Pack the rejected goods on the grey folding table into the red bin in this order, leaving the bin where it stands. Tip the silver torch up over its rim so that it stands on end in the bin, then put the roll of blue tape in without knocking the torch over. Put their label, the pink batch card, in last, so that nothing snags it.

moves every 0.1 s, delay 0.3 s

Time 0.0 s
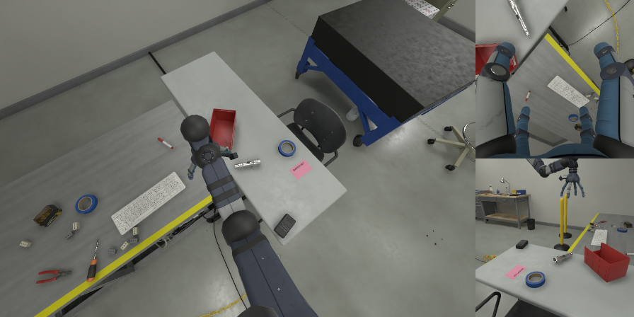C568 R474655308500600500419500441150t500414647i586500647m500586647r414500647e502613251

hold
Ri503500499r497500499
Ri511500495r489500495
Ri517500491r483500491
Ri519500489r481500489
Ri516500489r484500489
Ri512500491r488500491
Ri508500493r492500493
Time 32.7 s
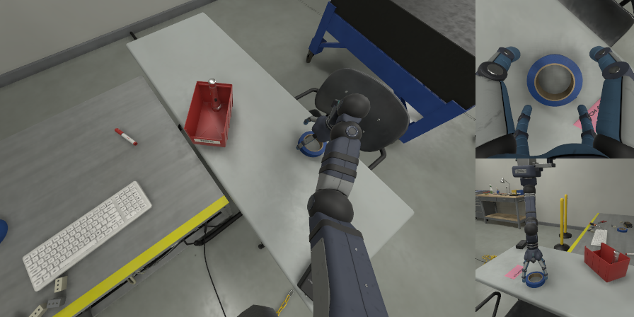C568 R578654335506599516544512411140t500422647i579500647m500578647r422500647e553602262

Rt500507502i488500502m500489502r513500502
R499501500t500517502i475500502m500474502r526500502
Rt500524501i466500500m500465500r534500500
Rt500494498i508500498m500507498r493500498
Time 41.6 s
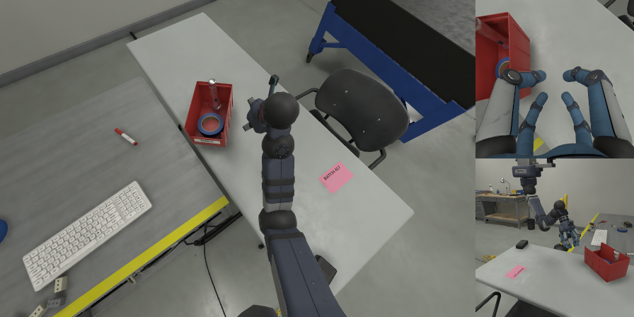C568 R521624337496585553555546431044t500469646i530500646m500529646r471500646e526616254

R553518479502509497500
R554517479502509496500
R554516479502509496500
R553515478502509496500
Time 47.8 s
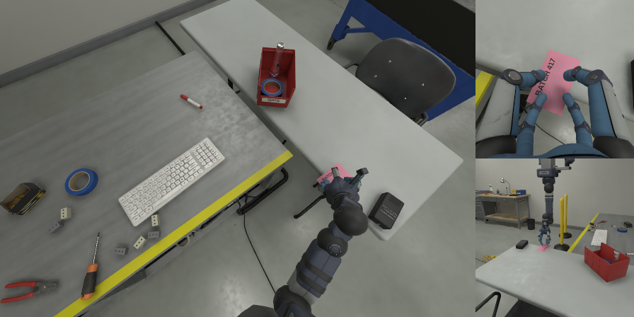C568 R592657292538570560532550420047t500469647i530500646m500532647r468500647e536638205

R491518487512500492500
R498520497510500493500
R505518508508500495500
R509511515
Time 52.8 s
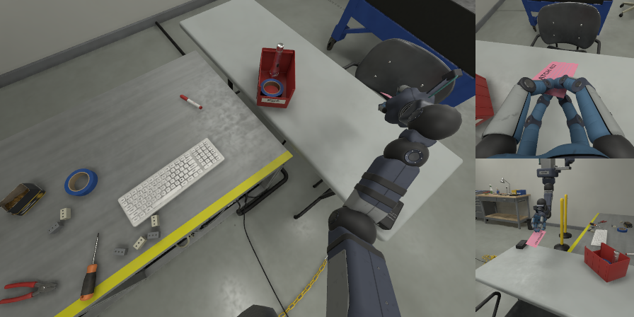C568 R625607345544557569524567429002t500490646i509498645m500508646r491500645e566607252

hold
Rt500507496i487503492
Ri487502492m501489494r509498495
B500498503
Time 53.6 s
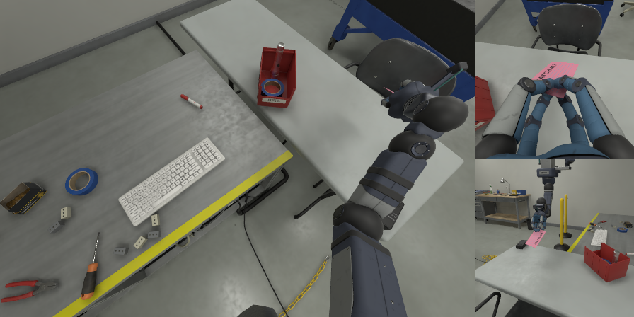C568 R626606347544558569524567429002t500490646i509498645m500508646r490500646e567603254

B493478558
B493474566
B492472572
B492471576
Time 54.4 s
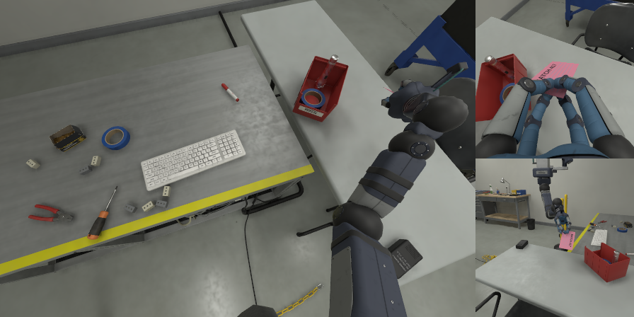C568 R626606347544558569523567429002t500490646i509498645m500508646r490500645e567603253

B493476564
B494479556
B495483545
B496488533
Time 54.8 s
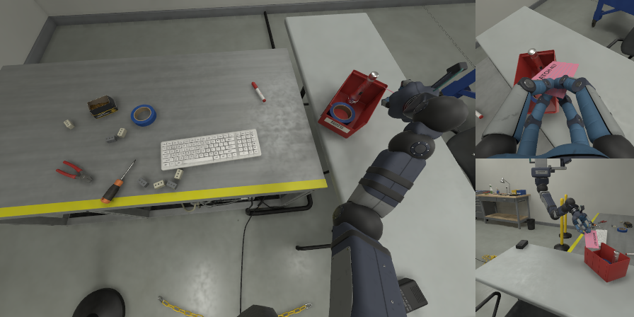C568 R626606347544558569524567429002t500490646i509498645m499508646r490500645e567603253

B497493521
B498497509
hold
hold
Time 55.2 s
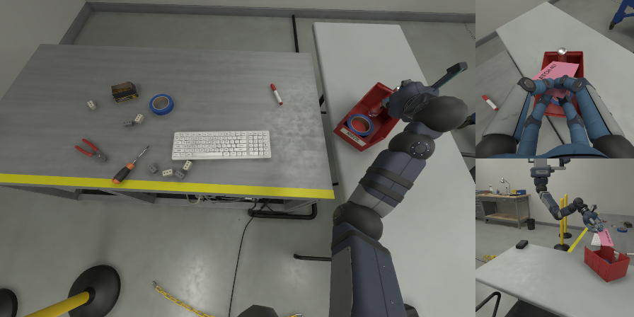C568 R626606347544558569524567429002t500490646i509498645m499508646r490500645e567603254

hold
hold
R504511502498500501500m501491495
R508523504497501502500
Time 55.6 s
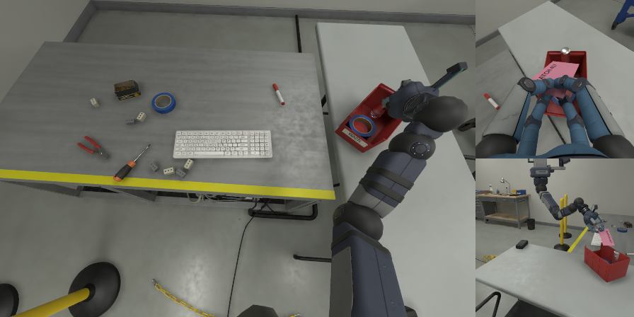C568 R626606347544558569524567429002t500490646i509498645m499508646r490500645e567603254

R511530505496501503500
R511534505496501503500t500508496i484502490m501489494r510498495
R508536504497501502500t500509495i482502489m501487493r512498494
R504537502t500511494i481502487m501485492r514498492
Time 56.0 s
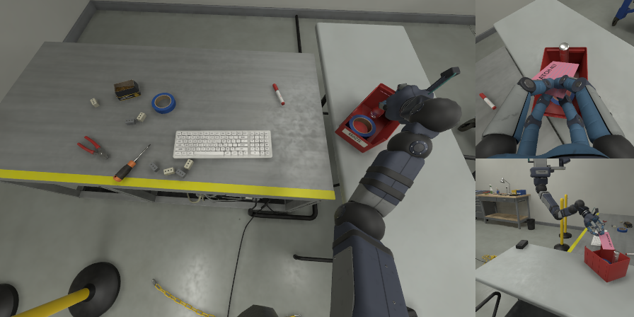C568 R628613348543561567522565427002t500490646i509498645m499508646r490500645e568603255

R501538500
R501537499m501486492
R500532499t500506497i486502492m501492496r508498496
R500525500
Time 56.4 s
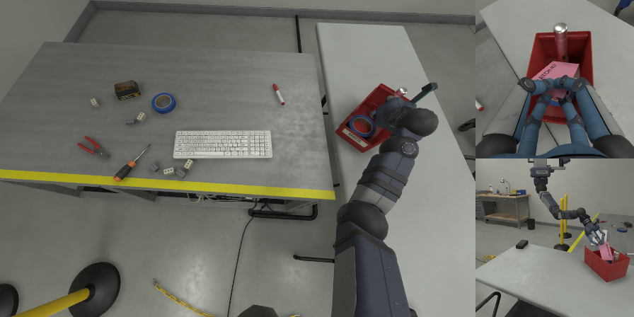C568 R631628349542564564519563424002t500490646i508498645m499508646r490500645e569602255

R500518500t500507496i486502491
R500513500
R499508499
R500503500
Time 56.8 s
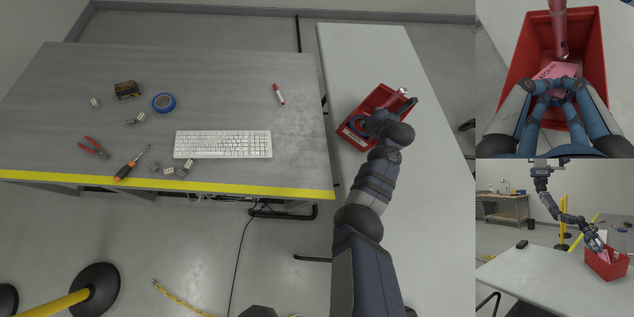C568 R631641349542564564519563425003t500490646i509498645m499508646r490500646e568604253

hold
hold
Rt500505497i489502494m501493497r506499497
Rt500502499i496501498m500498499r502500499
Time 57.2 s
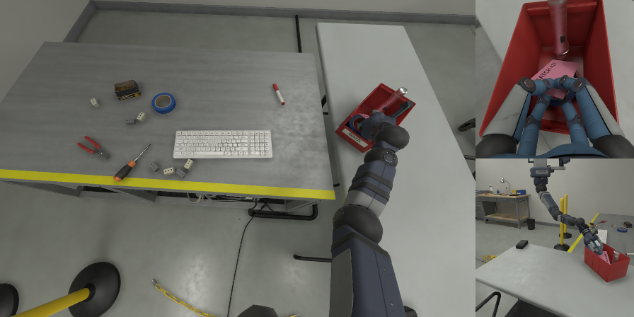C568 R631644349542564564520563425002t500490646i509498645m499508646r490500646e568605253

Rt500499500i501500500m500501500r499500500
hold
Rt500499500
Ri500500499m500501499r499500499
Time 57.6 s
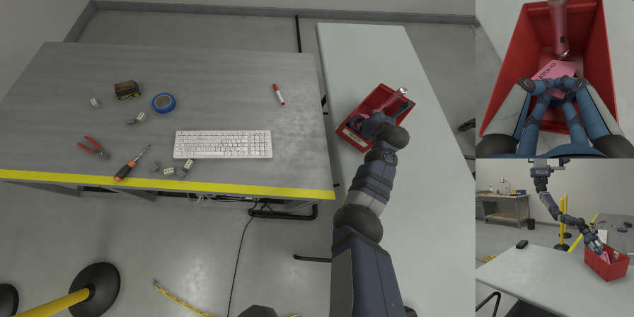C568 R631644349542564564520563425004t500489646i509498645m499509647r489500646e568605253

Rt500497500i502500500m500503500r497500500
Rt500494500i507501500m501509500r492500500
Rt500490500i511502501m501512500r489500501
Rt500490500i512502501m501512500r490500501
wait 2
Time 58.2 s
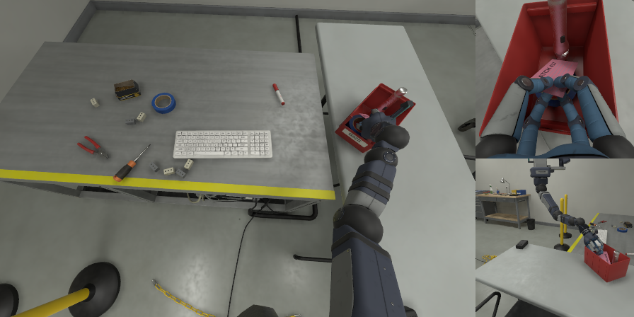C568 R631644349542564564520563425012t500485646i513498645m499513646r485500646e568605253

hold
hold
R496493494t500498500i502500500m500502500r498500500
R491486488t500495500i506500500m500505500r494500500
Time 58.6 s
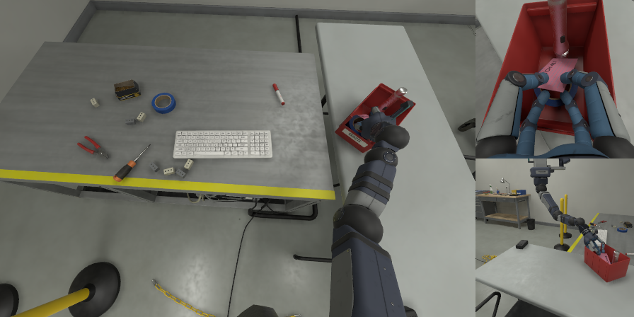C568 R631644349542564564520563425034t500475646i524500646m500525646r475500647e568605253

R490481485t500494500m500506500
R492474488
R495463492
R497454496501500500500
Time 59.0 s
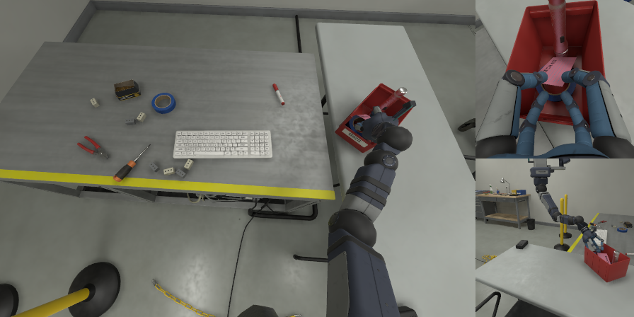C568 R628640346542564564519563425040t500472646i528500646m500528646r472500647e566608251

R498449497503500498500
R498450496505500497500
R497460496505500497500
R499470497504500497500
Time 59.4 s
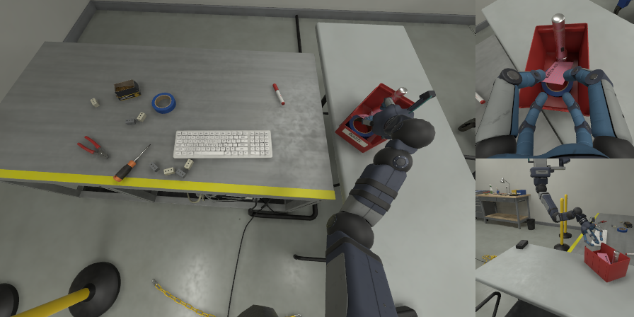C568 R626623343543563565520564426047t500469646i530500646m500531646r469500647e565610249

R499483499
R499493500501500499500
hold
hold
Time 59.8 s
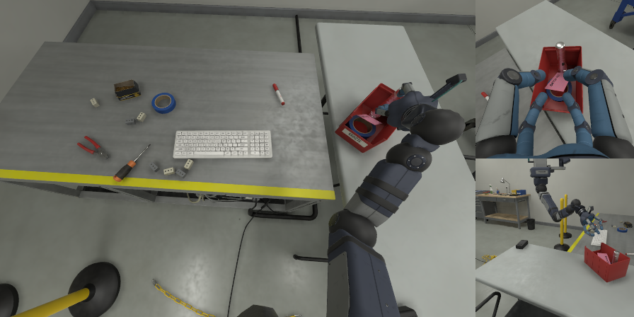C568 R626608341545557569523567430047t500469646i531500646m500531646r469500647e566608250

hold
hold
hold
hold
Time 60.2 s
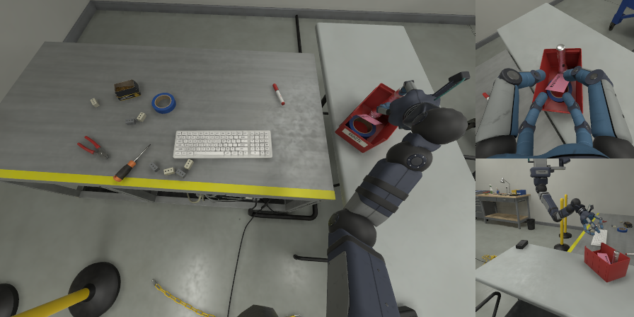C568 R625607341545556569523568430047t500469646i531500646m500531646r469500647e566608251

hold
hold
hold
hold
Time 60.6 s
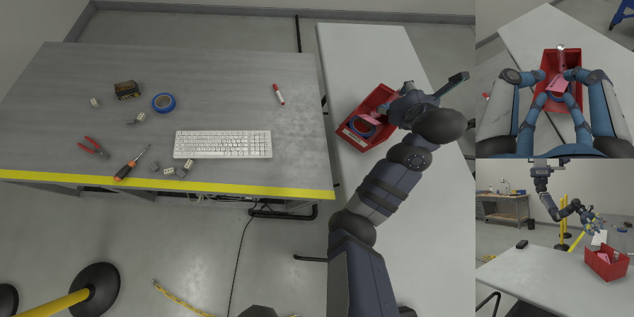C568 R625607341545556569523568430047t500469646i531500646m500531646r469500647e566608251

hold
hold
hold
hold
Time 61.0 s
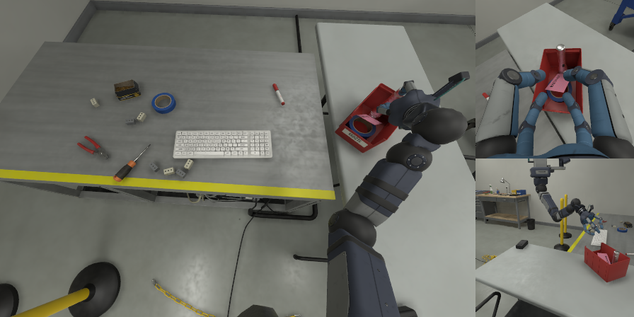C568 R625607341545556569523568430047t500469646i531500646m500531646r469500647e566608251

done
